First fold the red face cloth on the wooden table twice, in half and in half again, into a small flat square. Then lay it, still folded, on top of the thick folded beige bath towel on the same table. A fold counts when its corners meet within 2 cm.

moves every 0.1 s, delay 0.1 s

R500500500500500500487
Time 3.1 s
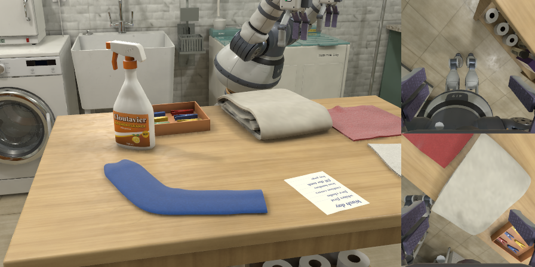C523 R565556550500600500444500417120e576513615 L616560642500600500444500417120e645521700

R513506503500504500500e515507503
R534514507499509501475e531516509
R552521511499513502500e540522514
R559523513499515502462e538524517
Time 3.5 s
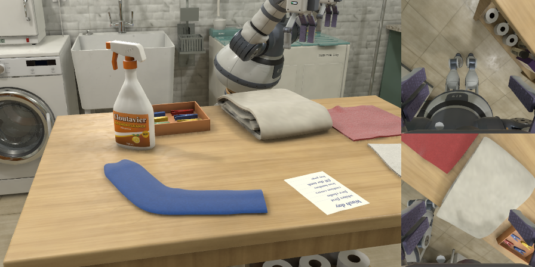C523 R573559551499600499438499421120e581516616 L615560642500600500444500417120e645521700

R558523513499515501500
R557524512499515501500
R544518509500512501500e516513510
R524509505500506500500e499497506
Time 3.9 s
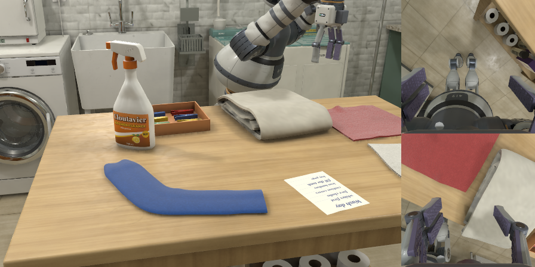C523 R595568556496600498424496435082e595525623 L616560642500600500444500417120e645521700

Re485484503
Re479479501
Re478480500
R512504502500503500488e487488500
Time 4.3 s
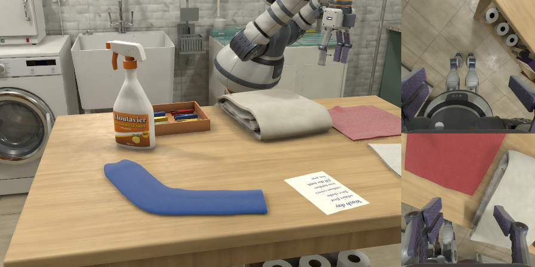C523 R598569557496600498422496438082e592522624 L616560642500600500444500417120e645521700

R532513507499508501500e506505502
R539515508499510501500e513511503
R526511506e506505501
Re494494498
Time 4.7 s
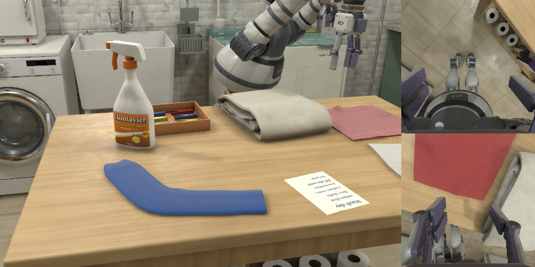C523 R609574559494600498416494445070e592521624 L616560642500600500444500417120e645521700

R511504502500503499487
R532512506499509500500
R551521511499513501485e515517495
R557524513499515501500e516520491
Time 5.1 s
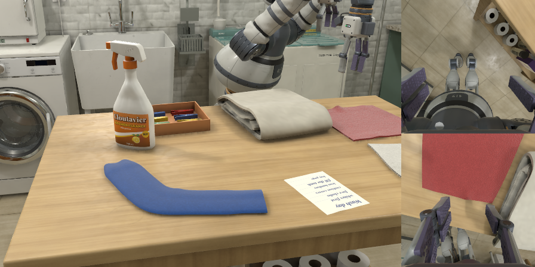C523 R617577561494600498412493452054e592522624 L616560642500600500444500417120e645521700

R557523512499515501486e517526487
R558523512498515501500
R547520510499512500500
R527512506500507499500
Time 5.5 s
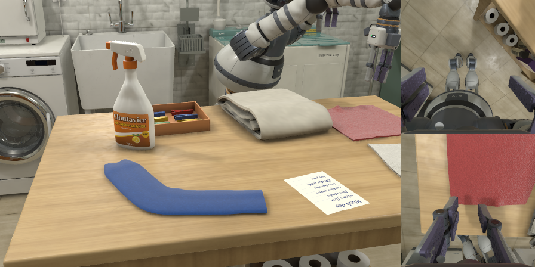C523 R639586565490599497405490470032e600532619 L616560642500600500444500417120e645521700

hold
R500500500500500499500
hold
hold
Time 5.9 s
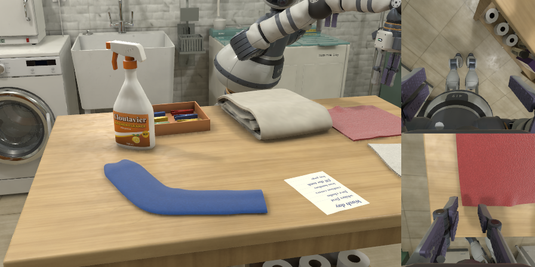C523 R642587566491600498404491474032e602537616 L616560642500600500444500417120e645521700

R500500499e496496496
Re492493493
Re490491490
Re489491490
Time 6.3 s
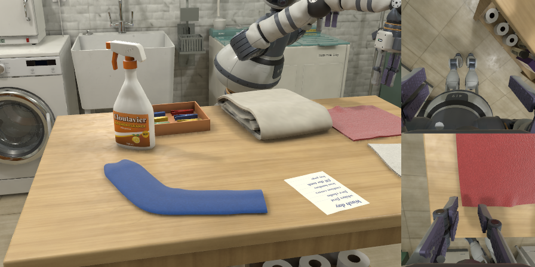C523 R642588566491600498404491474032e601536615 L616560642500600500444500417120e645521700

Re489491489
Re489493488
R500512501
R500528502e497498497
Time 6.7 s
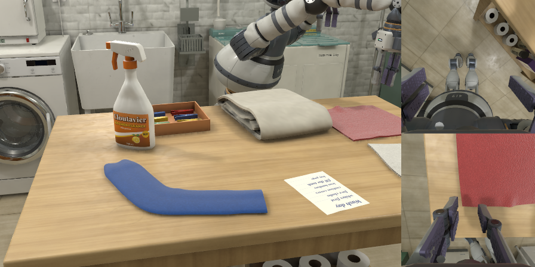C523 R643588566491600498404491474032e596532611 L616560642500600500444500417120e645521700

R500540502
R500542502
R500536501500499500500
R500527500
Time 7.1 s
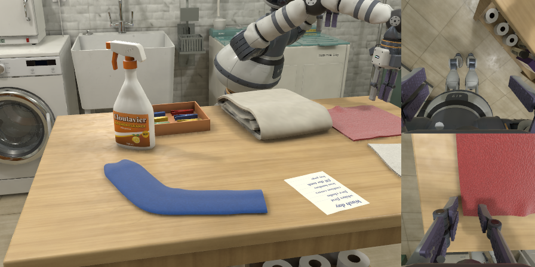C523 R643602567491600498404490474032e597533611 L616560642500600500444500417120e645521700

R500518500
R500511500
R500506500
hold
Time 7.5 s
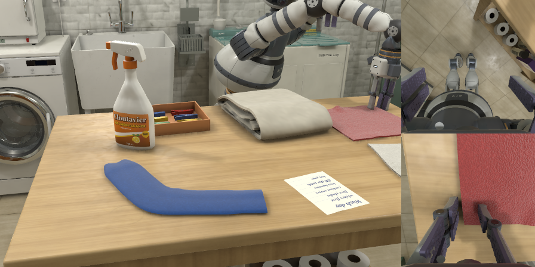C523 R643608567491600497404491473032e598535610 L615560642500600500444500417120e645521700

hold
R497504499500500500488
R494503499500500501468
R490503498
R488504497
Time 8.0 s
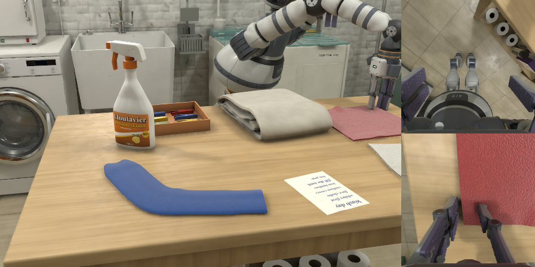C523 R642608567492600497404492473032e597534611 L616560642500600500444500417120e645521700

R491503497
hold
R496505498
hold
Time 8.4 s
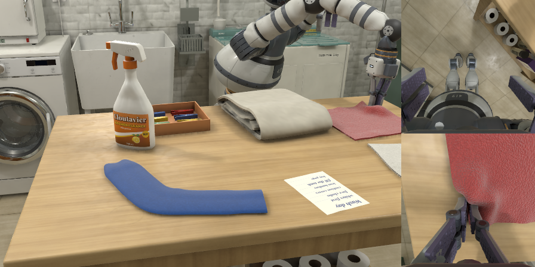C523 R639607566491600497404491473005e596532611 L616560642500600500444500417120e645521700

hold
hold
R494489498501503499500
R489473496501504498500
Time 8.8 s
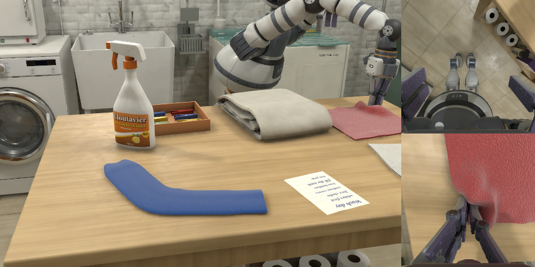C523 R639607566491600497404491473004e596532611 L616560642500600500444500417120e645521700

R485461492501504498500
R484458490
R478465488
R470473486
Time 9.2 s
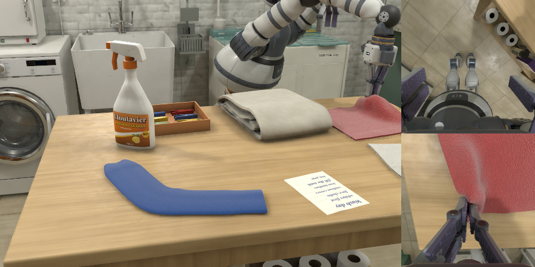C523 R634595564494600498403494477003e590526611 L615560642500600500444500417120e645521700

R462482485
R459491486
R459503487
R460514488e484490499
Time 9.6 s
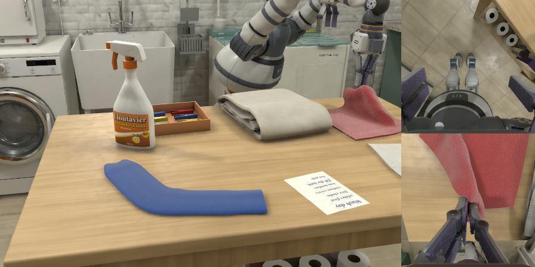C523 R623587559494600498403494477003e582519610 L615560642500600500444500417120e645521700

R462523492e496495505
R467526497e503497510
R479518500e506499509
hold
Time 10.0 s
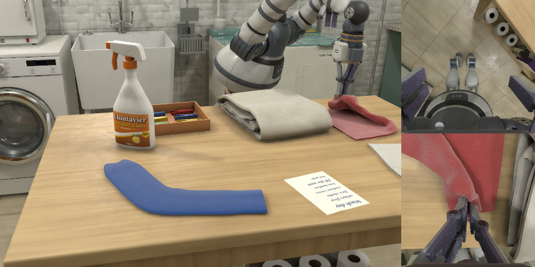C523 R608593555494600499403494477003e578516611 L615560642500600500444500417120e645521700

hold
hold
hold
hold
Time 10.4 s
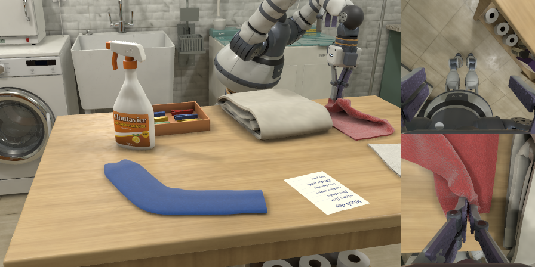C523 R604596555493600498403493477003e579516612 L616560642500600500444500417120e645521700

R499501501502500492500e503500506
R498500501504500484500e504499509
R497499501505501479500e503499507
R496498501505501478500e499498502
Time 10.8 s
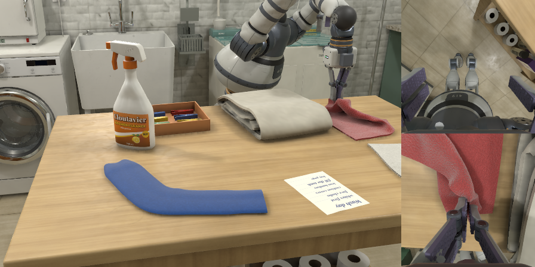C523 R604596555506600502403506477003e580516614 L616560642500600500444500417120e645521700

R496500501505500478500e496499496
R497500500505500478500e493499492
R497500500505500479500e490500488
R497500501505500479500e488500485
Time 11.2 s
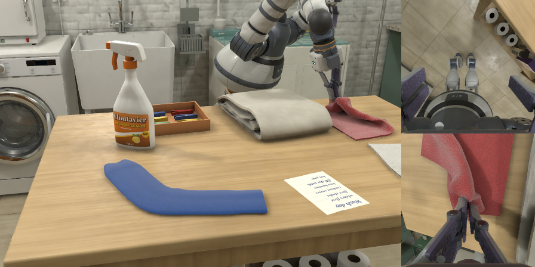C523 R603596556534594508409535479003e578515614 L616560642500600500444500417120e645521700

R497501502505500479500e486501482
R497500501505501480500e485501481
R498501501504501486500
hold
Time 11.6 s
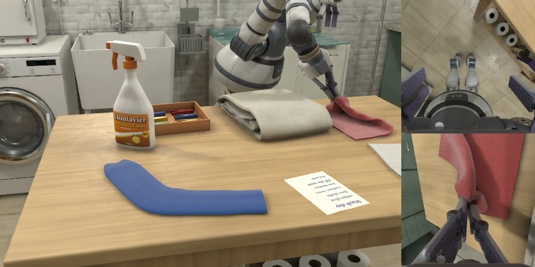C523 R602596556558581513421559482003e574515608 L616560642500600500444500417120e645521700

hold
hold
R499499500498493504500e511505501
R498498499496487507500e520510502
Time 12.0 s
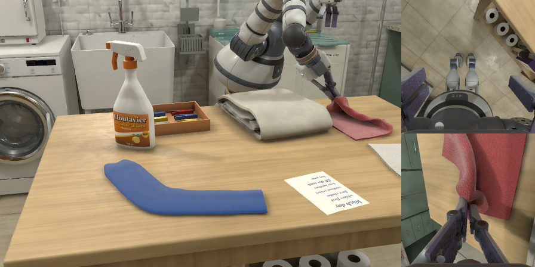C523 R601596556560579514423561483003e572515606 L616560642500600500444500417120e645521700

R498498499494483509500e525513503
R499498499494483509500e524514503
R498498499494483508500e523514504
R498498500494483509500e521514503
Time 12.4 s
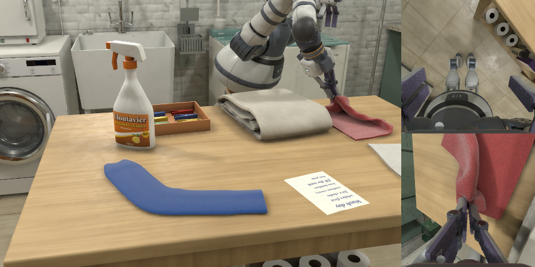C523 R601595556549585519422552464002e580520607 L616560642500600500444500417120e645521700

R498498500494482509500
R499498500494482509500
R498498499494482509500
R498498500495483509500e510506505
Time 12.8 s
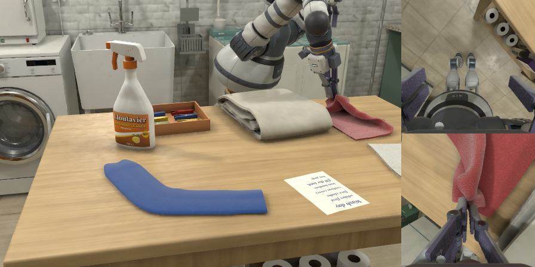C523 R600594556532592521429538441002e586523608 L616560642500600500444500417120e645521700

R498498500494483509500
R499499500494484508500
R499499500496489506500
hold
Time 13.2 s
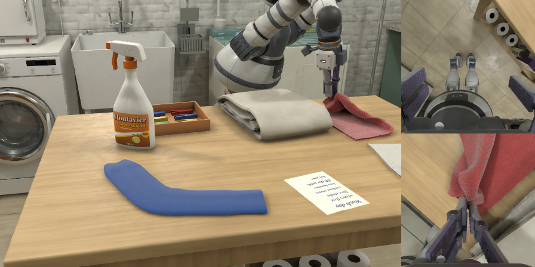C523 R599594556517597520440526424002e589525611 L616560642500600500444500417120e645521700

hold
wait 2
Re494495498
Re485488497
Re479484495
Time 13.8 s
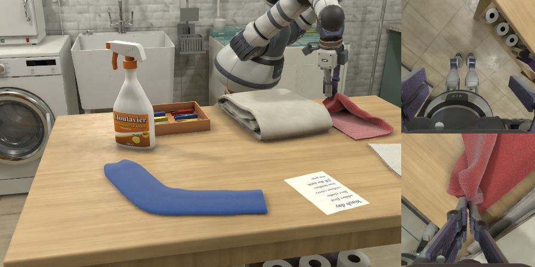C523 R599594556514597520441524423002e589525611 L616560642500600500444500417120e645521700

R500500500500501500500e477485495
R500500500499508500500e484488499
R500501500499515501500
R500500501499520502500
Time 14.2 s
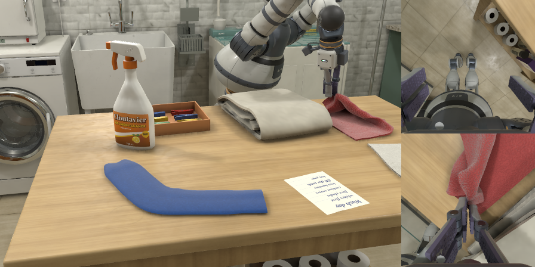C523 R599594556515597519439524425002e582520609 L616560642500600500444500417120e645521700

R501501501500521502500
R501502501500521502500
R500502501500521502500
R500502501500521502500
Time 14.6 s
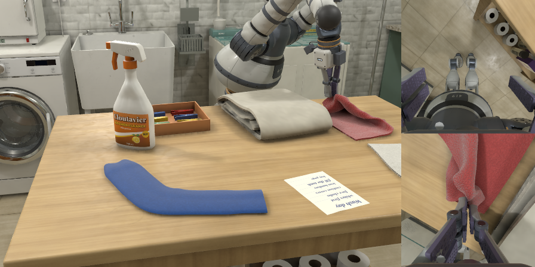C523 R599594556517597514420522444002e583519612 L616560642500600500444500417120e645521700

R500501501499521502500
R501501501499521502500
R500501501500521502500
R500502501500521501500
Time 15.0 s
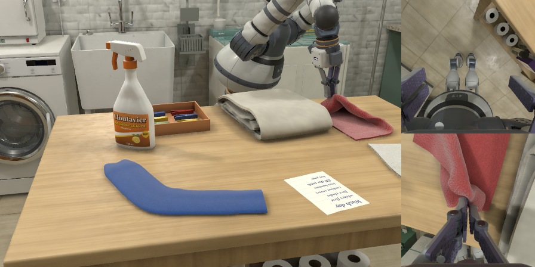C523 R599595556518598508407520468002e586519617 L616560642500600500444500417120e645521700

R500502501500521501500
R501501501499521502500e512506511
R501501501500521502500
R501502501500521502500
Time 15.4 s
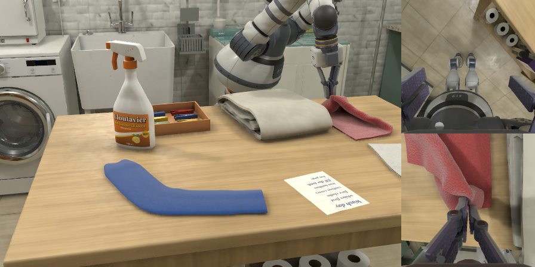C523 R599595557518598503402518495002e589520620 L615560642500600500444500417120e645521700

R501502501500520502500
R501502501499521502500
R501501501499521502500e501499509
R500501501499521501500e496495506
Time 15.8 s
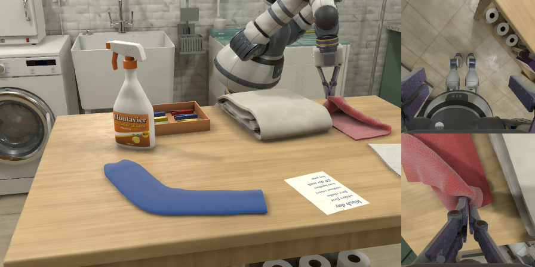C523 R600596557516599499403515519001e593523624 L616560642500600500444500417120e645521700

R500500500500500500500e500500500
hold
hold
hold
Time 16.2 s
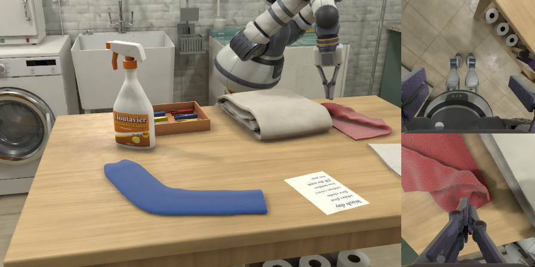C523 R600596557514599496406515530000e593523625 L615560642500600500444500417120e645521700

hold
R499500500500499500528 L501500501
R494498499500493500500 L503500504
R488496498500486500500 L507500509
R485495497500481501500 L513500517
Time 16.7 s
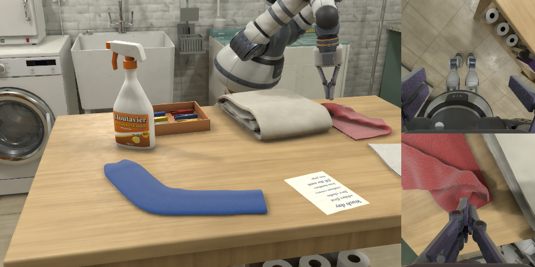C523 R599596557514599497405515526000e593522624 L616560642500600500444500417120e645521700

R487497497499479501500 L519500525
R490499498499480501500 L525500532e521505530
R491502499500480500500 L528499536e522507534
R493509498500481500500 L529499537e521509536
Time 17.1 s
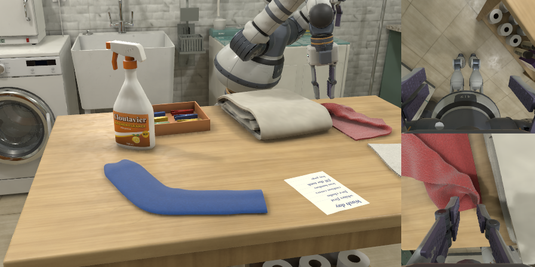C523 R594595556514599500401514501028e588519621 L622560651500600499444499417120e651522709

R494516498500482500500 L529500537e518509536
R497523499500489501500 L527500535e515510533
R498523500500496500472 L523500530e511509529
R499516500 L517500522e507507521
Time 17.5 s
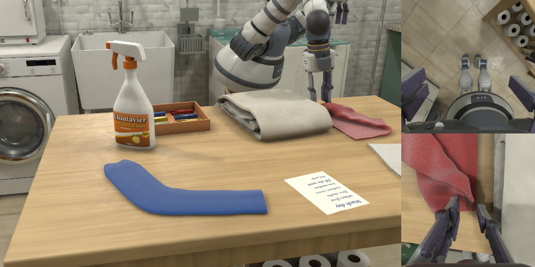C523 R592600555514599503403514479028e586519617 L633560665500600499444499417120e659525723

R499507500499500500500 L512500515e505505514
L506499508
hold
hold
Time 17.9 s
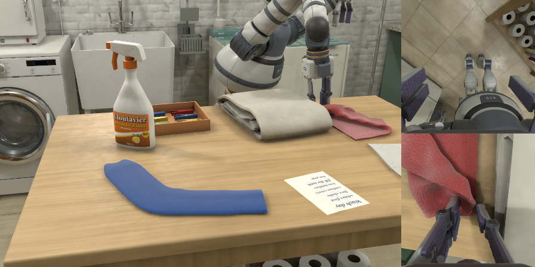C523 R592604556513599503403514478022e586520616 L639560671500600499444499417120e661528730

L500500500
hold
hold
hold
R499499504500494500500
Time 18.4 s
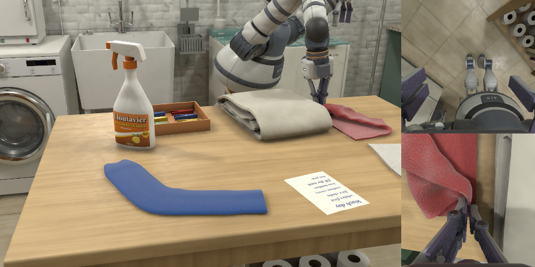C523 R592604556513599503403514478002e586520616 L639560672500600500444500417120e661528730

R498498507500487500500
R496497510500483500500e496496503
R496497510501482500500e500499504
R496497510501482500500e504501506
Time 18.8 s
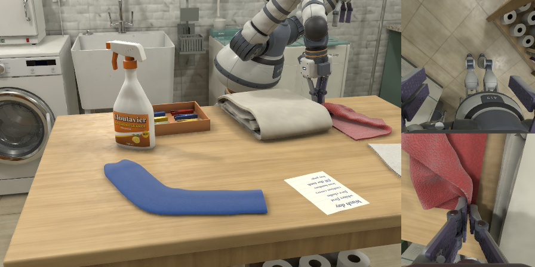C523 R591604558513599504407514466002e585518617 L639560672500600500444500417120e661528730

R496498509500483500500e502500505
R497499506500489500500
hold
hold
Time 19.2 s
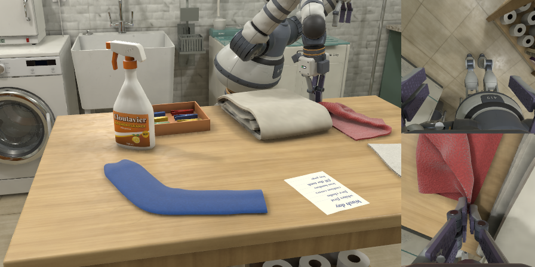C523 R590603561512599507417514447002e586518619 L639560672500600500444500417120e661528730

hold
R502505498499499502500
R504508497498500503519
R504507497498500503500
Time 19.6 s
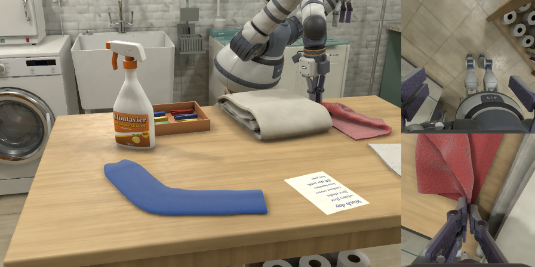C523 R590604561511599507417513446002e586518618 L639560672500600500444500417120e661528730

R502502498
R499499499
R499498499
R499497499
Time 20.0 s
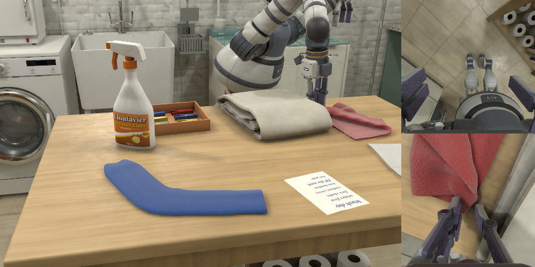C523 R590605560509599506416510446022e588520618 L639560672500600500444500417120e661528730

R500493499500500501507
R506478498497500504500
R516464496495500508503
R531465490494500509500
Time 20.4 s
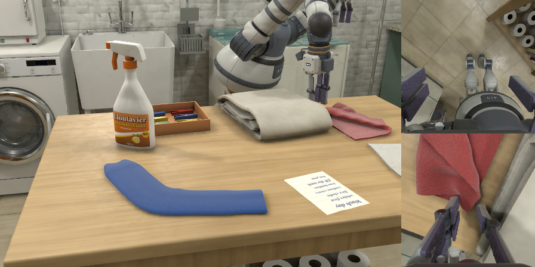C523 R592599559506600503416507446031e588519620 L639560671500600500444500417120e661528730

R543476483495500508503
R551491478497500505500e519524485
R554498476497500502500e517527478
R555504477497499500500
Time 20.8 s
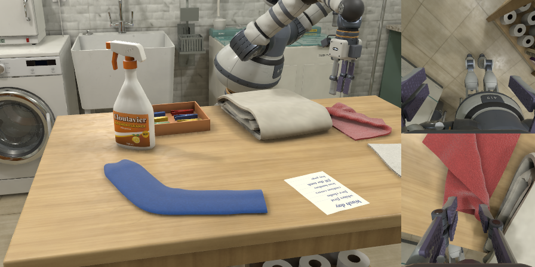C523 R608591553496600498416495446035e594525621 L639560671500600500444500417120e661528730

R554506477496499499500
R555510477495499497500
R551512479495499497503
R535510486
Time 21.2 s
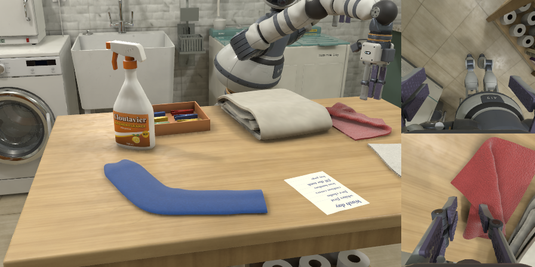C523 R628593545496600493417492445035e598536610 L639560672500600500444500417120e661528730

R516505493
R504502497499500497500
hold
hold
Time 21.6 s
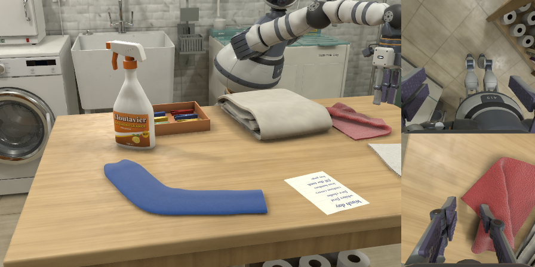C523 R634595542497600491417493445038e599543603 L639560672500600500444500417120e661528730

hold
R500500500500500500500
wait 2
R500516499501500501500
R500530499502500502500
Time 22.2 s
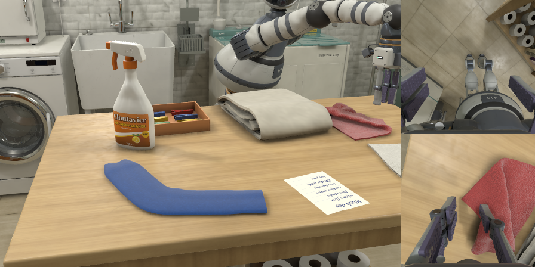C523 R635595542498600490417493445038e599543604 L639560672500600500444500417120e661528730

R500536499503500503500
R501527499503500502500
R500517499
R499510499500500501487
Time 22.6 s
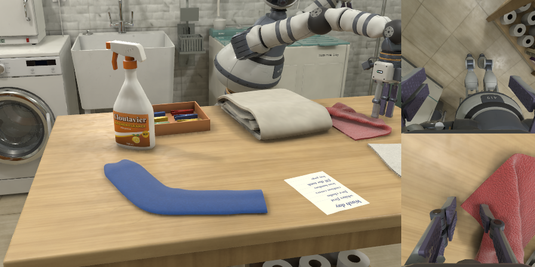C523 R635606541495600494417492445038e600548601 L639560671500600500444500417120e661528730

R497504498500500500500
R495503497500500500474
R493504495
R492504494500500501462
